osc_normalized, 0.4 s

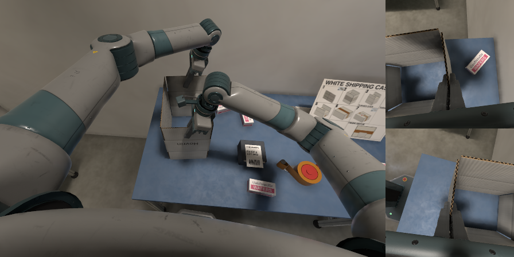R 455 78 1046, -6 33 -94, 98 17 0, 3. L 724 126 1046, -6 34 -94, 98 17 0, 3. Base. Head 8 58. Camera 126 10 1628, 52 7 -85, 14 -99 0

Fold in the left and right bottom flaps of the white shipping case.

[-0.001, 0.002, -0.021, 0.000, 0.000, 0.000, 1.00, -0.002, 0.000, -0.021, 0.000, 0.000, 0.000, 1.00, 0.000, 0.000, 0.000, 0.000, 0.000]
